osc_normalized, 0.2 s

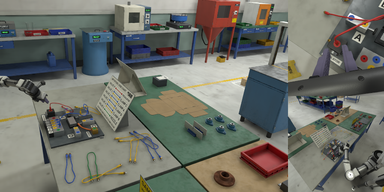R 695 203 163, 40 47 -78, 77 -64 0, 26. Base. Camera 759 -1545 1003, 34 84 -43, 93 -35 5

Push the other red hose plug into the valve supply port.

[0.004, 0.026, 0.028, 0.037, 0.061, -0.062, 0.52, 0.000, 0.000, 0.000]
